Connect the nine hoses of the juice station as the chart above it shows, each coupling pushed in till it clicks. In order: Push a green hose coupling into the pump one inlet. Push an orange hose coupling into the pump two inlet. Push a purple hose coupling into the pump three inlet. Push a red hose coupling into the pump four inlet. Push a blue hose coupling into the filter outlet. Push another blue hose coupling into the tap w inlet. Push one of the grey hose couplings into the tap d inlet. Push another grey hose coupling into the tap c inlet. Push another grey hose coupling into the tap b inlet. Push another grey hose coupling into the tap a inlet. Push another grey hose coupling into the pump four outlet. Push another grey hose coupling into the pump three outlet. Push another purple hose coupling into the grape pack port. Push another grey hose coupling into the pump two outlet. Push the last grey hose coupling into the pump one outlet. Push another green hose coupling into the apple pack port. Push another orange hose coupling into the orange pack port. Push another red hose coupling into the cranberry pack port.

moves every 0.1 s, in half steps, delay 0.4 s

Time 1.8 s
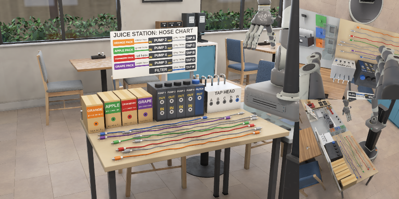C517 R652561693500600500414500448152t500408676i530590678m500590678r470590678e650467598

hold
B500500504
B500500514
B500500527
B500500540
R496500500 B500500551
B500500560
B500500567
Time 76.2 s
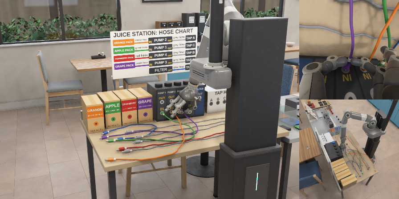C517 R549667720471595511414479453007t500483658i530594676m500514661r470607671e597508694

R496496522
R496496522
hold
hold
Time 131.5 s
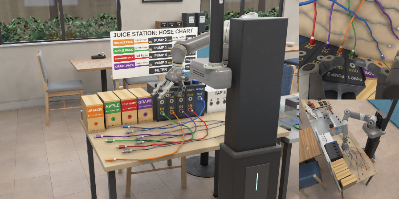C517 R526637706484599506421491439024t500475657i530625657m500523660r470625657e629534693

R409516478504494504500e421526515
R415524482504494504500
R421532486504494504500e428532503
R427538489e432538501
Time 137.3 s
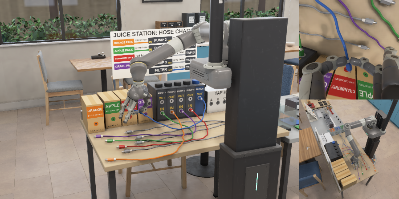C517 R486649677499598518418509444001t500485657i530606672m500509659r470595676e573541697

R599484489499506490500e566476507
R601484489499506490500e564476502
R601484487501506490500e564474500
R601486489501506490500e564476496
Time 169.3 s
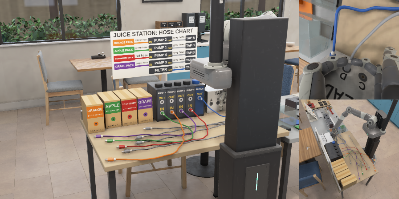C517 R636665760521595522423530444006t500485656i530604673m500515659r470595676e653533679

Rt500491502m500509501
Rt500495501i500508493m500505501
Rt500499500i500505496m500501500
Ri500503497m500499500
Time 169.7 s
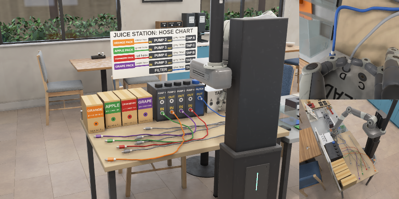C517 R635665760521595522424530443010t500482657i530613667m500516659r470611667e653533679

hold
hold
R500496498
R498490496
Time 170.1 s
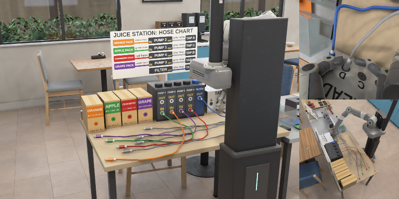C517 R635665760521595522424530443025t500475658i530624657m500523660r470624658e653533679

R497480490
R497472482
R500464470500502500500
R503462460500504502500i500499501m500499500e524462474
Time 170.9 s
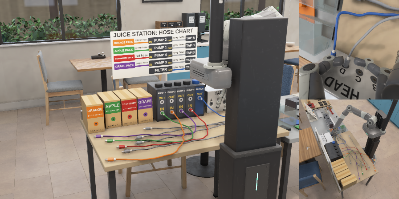C517 R635657755521595522423530443023t500475658i530625656m500522660r470624657e656524675

R516494473497532508500e517500483
R518498477497534508500e519508483
R517500479497534508500e517508485
R515500481497534508500e517510485
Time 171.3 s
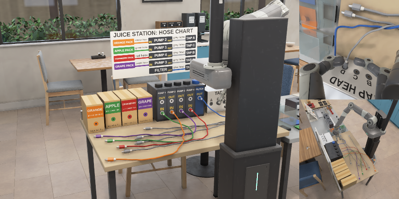C517 R637652745520596518415527454022t500476658i530624657m500522660r470624657e660518670

R515502479499534508500
R514504477501534508500
R514502479501534508500
R513500481501534508500
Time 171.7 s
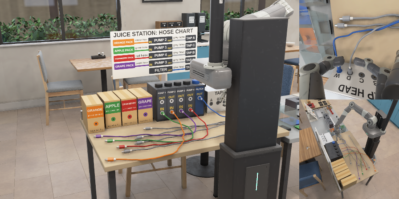C517 R640651741519597513406522474022t500476658i530624657m500522660r470624657e663519667

R513500483501536508500
R513502483501536508500e522512475
R513502483503534508500
R513502481503534508500
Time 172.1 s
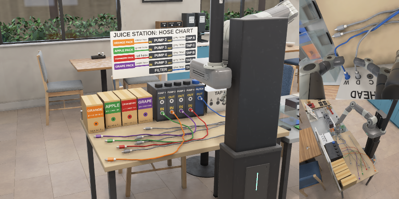C517 R643652736516598509401516500022t500476658i530624657m500521660r470624657e667521663

R513504481503534508500
R513506481506534506500
R516508477506534506500e522512467
R516510475506534506500e522516467
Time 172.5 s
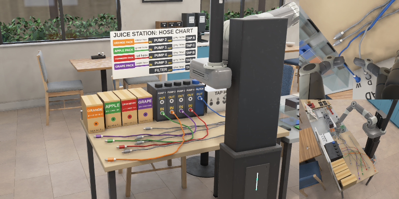C517 R646652732511599507404509527022t500476658i530624657m500521660r470624657e672523658

R516516475506534506500e522518465
R516522475506532504500e520518467
R518524473506526502500e518518469
R516520477504520502500
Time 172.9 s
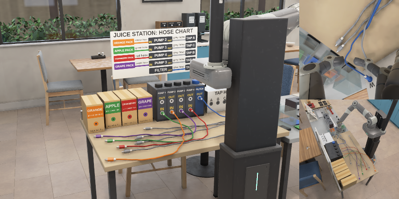C517 R649654728508599508415503552022t500476658i530624657m500521660r470624657e676524651

R509514483502514502500
R507510488502508502500
R504504494502504500500
hold
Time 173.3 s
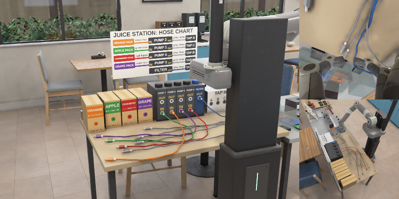C517 R653658722507599511430497571022t500476658i530624657m500521660r470624657e681528644

R500500500
hold
R500502500
R498508500500506500500
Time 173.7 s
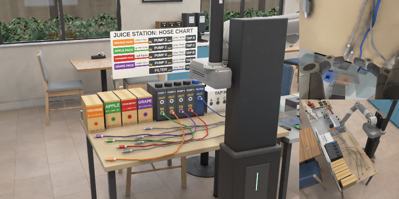C517 R655660719506599512436495576022t500476658i530624657m500521660r470624657e682530641

R494518500500514500500
R492532497498520500500
R492542495498524500500
R494548498500520500500e500544506
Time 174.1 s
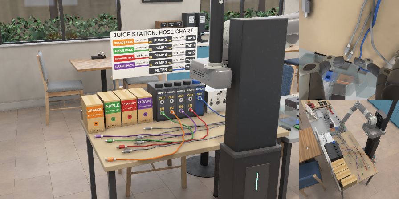C517 R655660719507599512436495576022t500476658i530624657m500521660r470624657e682530641

R496550498502510500500
R498548498
R500542498
R500528498500500500500
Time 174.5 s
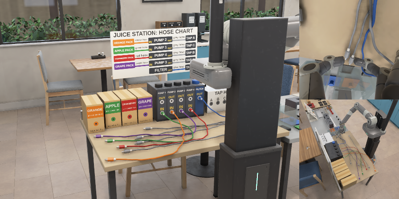C517 R653667719508599510447496585022t500476658i530624657m500521660r470624657e681535644

R502514498
R502510496
Rt500504500m500502502
Rt500505500
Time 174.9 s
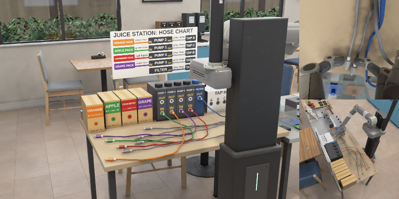C517 R653677718508599510451495587022t500476658i530624657m500521660r470624657e681544646

hold
Rt500504499m500502502
R502508498t500504500m500502502
hold
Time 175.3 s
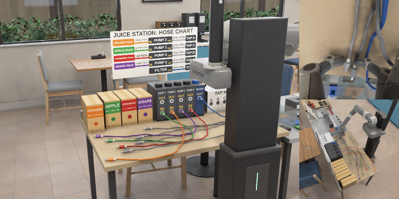C517 R653678719508599510451495587020t500478658i530624657m500521658r470624657e681544646

Rt500503500m500503503
Rt500503500
Rt500503500
Rt500503500
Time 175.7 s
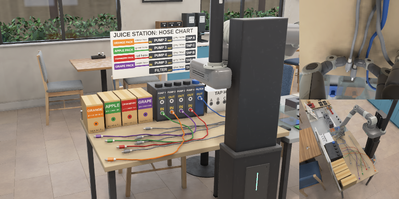C517 R653679719508599510451495587016t500482658i530624657m500522657r470624657e681545645

Rt500503500
Rt500500499m500500502
Rt500504496i500496504m500491498r500496504
Rt500510492i500493506m500482492r500493506
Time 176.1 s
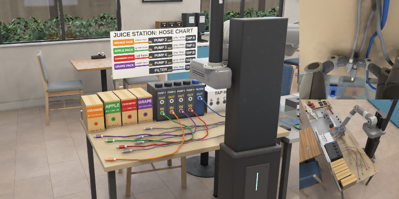C517 R653679718508599510451495587013t500486658i530624657m500522657r470624657e681545645

Rt500514490i500493506m500476488r500493506
Ri500492506r500492506
Ri500492506r500492506
Rt500514491i500492506r500492506
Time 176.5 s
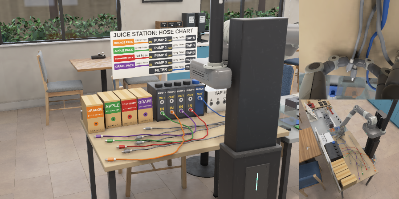C517 R653679719508599511451495587009t500488656i530622659m500520657r470623659e680545646

Ri500492505r500492505
Ri500492505m500476488r500493504
hold
Ri500492505r500494503
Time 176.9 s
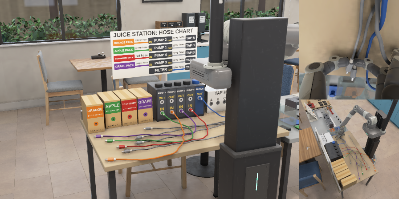C517 R653679719508599511451495587008t500488656i530615665m500520657r470613667e681545646

Rt500515491i500492505r500493503
hold
Ri500492505m500476487r500493503
hold
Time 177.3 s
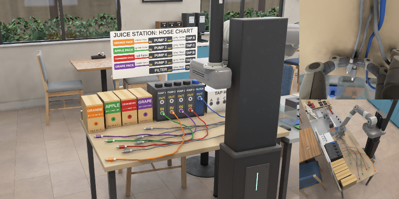C517 R653678719507599511452494587008t500488657i530613667m500520658r470604672e681545645

hold
hold
hold
Rt500515490i500492505m500475486r500495503
hold
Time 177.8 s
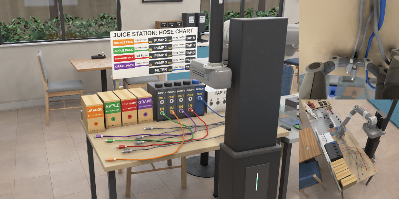C517 R653678719507599512451493587008t500488657i530611668m500520658r470599674e681545645

hold
R502504496
R502496494
R502480494t500516490i500492505e500486502
R503464492496498498500i500492505
R501448488496492498500i500493504m500474485
R501438480496486498500
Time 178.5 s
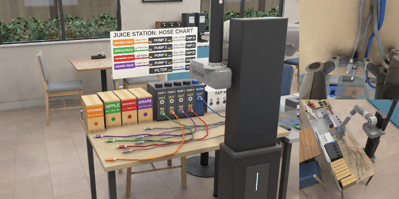C517 R653678719507599511451494587008t500488657i530609669m500519659r470598675e681544645

R500438476494480498500e505444482
R498444478492474499500
R493454483492470499500t500517489i500498501m500473484
R491462491492468497500
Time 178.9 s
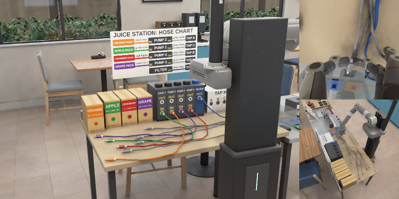C517 R653669716508599510448496585007t500489657i530600674m500519660r470595676e682538643

R486472499490466495500
R483482509490466495500
R481486517492466497500e484486527
R481486521494464496500e482488529
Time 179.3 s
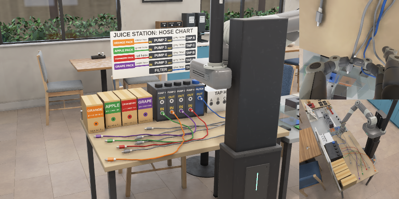C517 R652658712508599507431500573007t500489658i530598675m500519660r470595676e682526640

R481486519494466496500e480486531
R481484519492466495500e478486533
R483484521494466494500
R483486521496466494500
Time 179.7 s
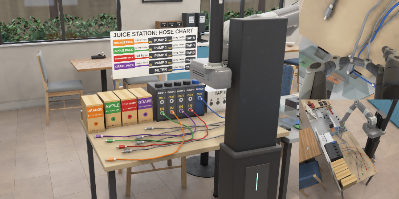C517 R648653715510599504413507548007t500489658i530597676m500520660r470595676e677519647

R481486519494466494500
R481486519495466492500
R483490521497466492500e478488525
R482496523498466494500e480496523
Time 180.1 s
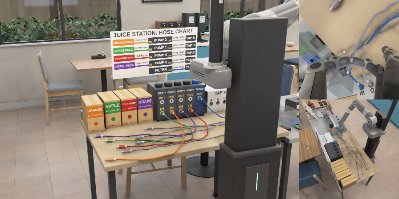C517 R645650719513599502404512527006t500490658i530597676m500520660r470595676e674516653

R480504527499466492500e476498528
R478512531499466492500e471506536
R476520532499466492500e471514538
R476528534499466492500e471520538
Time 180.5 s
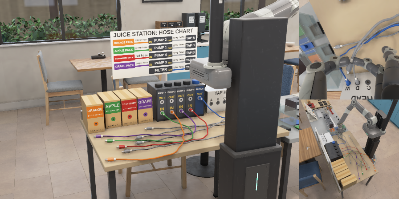C517 R640648724518598504402518497006t500490658i530597676m500520660r470595676e667513660

R476532534501466492500e469524538
R477534537501466492500e472524534
R477532537502470494500
R479530537502478494500
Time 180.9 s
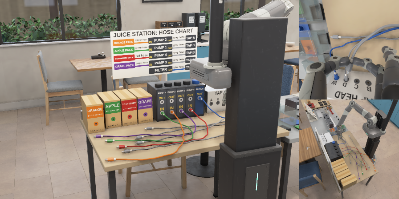C517 R636651730522597507406523474006t500490658i530597676m500520660r470595676e662514666

R481526537502484496500
R484524535502488498500
R488520529
R490516523500498500500e489522511
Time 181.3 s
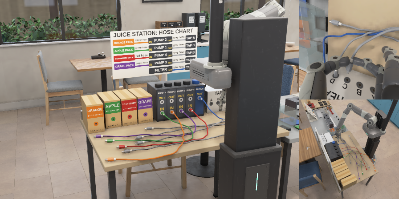C517 R631658738525596513417528453006t500490658i530597676m500520661r470595676e656520674

R493510518e493518508
R493506510
R498502506
hold
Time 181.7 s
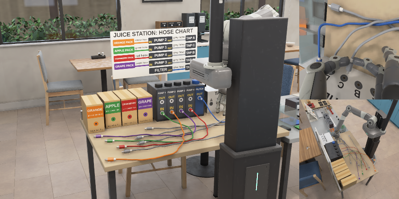C517 R627664746526595515421530447006t500490658i530597676m500520661r470595676e650527680

hold
hold
hold
hold
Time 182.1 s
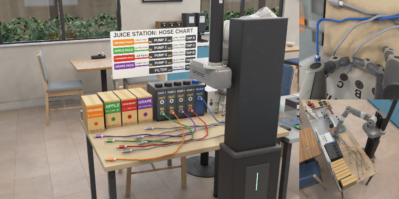C517 R627665748526595515421530447006t500490658i530597676m500520661r470595676e649528681

hold
R498498506502504500500
R497498512502506500500
R497498516502508500500
R495498518502510500500
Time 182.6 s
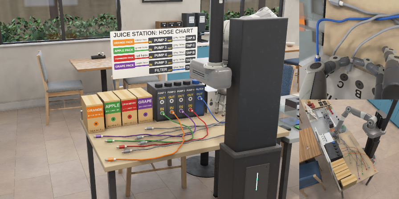C517 R627665748525595515421530447006t500490658i530597676m500520661r470595676e649528681

R495500516502506500500
R495504512
R497504508
R499502508
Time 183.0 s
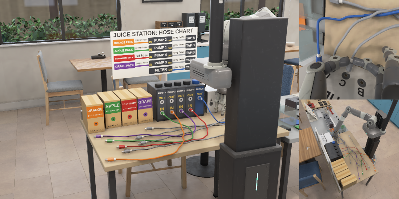C517 R626664750526595515418530452006t500490658i530597676m500520661r470595676e647529682

R497498508500498500500
R497496510500494502500
R495494510502492502500
R493492512502490500500
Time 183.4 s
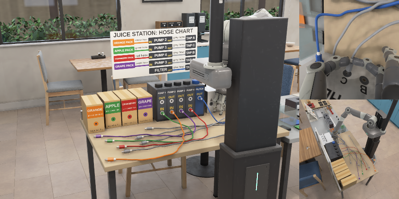C517 R625665753526595515417531454004t500490658i530597676m500518659r470595676e646530683

R493492512500490500500e502498498
R493492510500492500500t500517488m500474484e504504498
R495494508e502500498
hold
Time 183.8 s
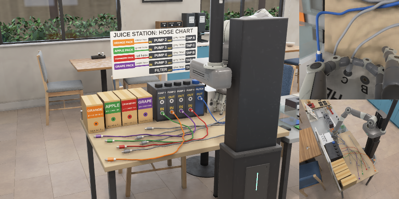C517 R626665753525595516418530451004t500490658i530597676m500518659r470595676e647530683

hold
hold
R491494509
R491492509
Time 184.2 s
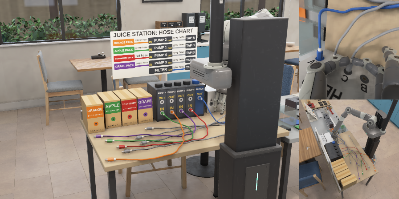C517 R626664754525595517421530447004t500490658i530597676m500518659r470595676e647530683

R489490511
R487488513
R487490515
R487492517
R489494517
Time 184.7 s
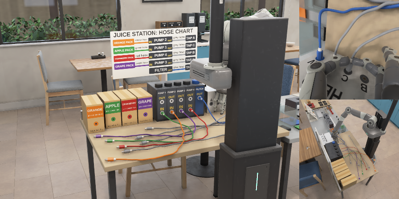C517 R625664754525595517421530447004t500490659i530597676m500518660r470595676e647530683

R489494515
hold
hold
R491494507
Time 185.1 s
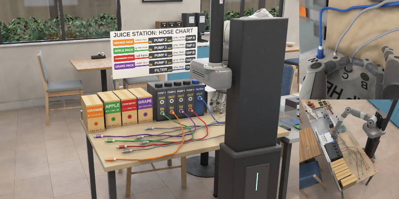C517 R625663756525595517421530447004t500490659i530597676m500518659r470595676e646530683

R494494502
Rt500510491i500507496m500480489r500507496
R494494502t500497497i500519488m500494496r500517491
R494494502t500487499i500519488m500504500r500521487
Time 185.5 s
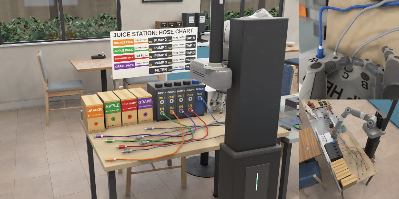C517 R625663756525595516421530447004t500490659i530597676m500518659r470595676e646530684

Rt500486499i500516489m500506500r500518488
R498496502i500512490m500506501r500513490
Rt500495500m500505501r500509492
R500500500m500502501
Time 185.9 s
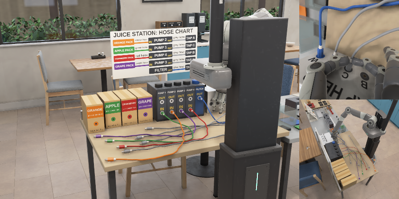C517 R624663755525595517421530447006t500487658i530609669m500517659r470607670e646529683

Rm500499500
hold
hold
R498496498
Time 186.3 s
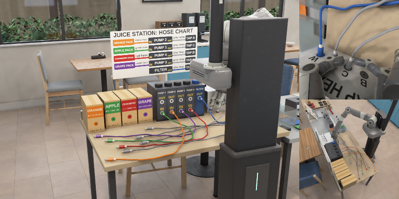C517 R624663756525595518421530447024t500476658i530623658m500523660r470622659e646529683

R496488496
R497480492
R499472486
R500466474500502502500e517468483
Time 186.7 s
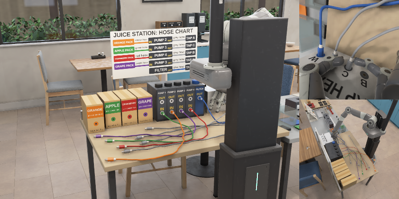C517 R624663756524595518421530447023t500475658i530625657m500522660r470624657e646529683

R503462464500504502500m500499500e522462477
R509464459498508502500t500501500e524462474
R515472459498514504500e526474474
R520480465500520506500
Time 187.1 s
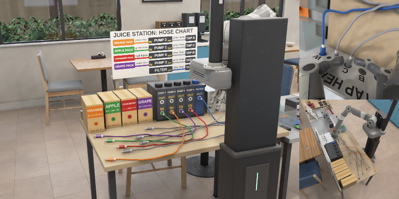C517 R624657752524595518421530447023t500475658i530625657m500522660r470624657e649523681

R524486472500524506500
R526494478497528508500
R527500484499532510500
R527502486501534510500
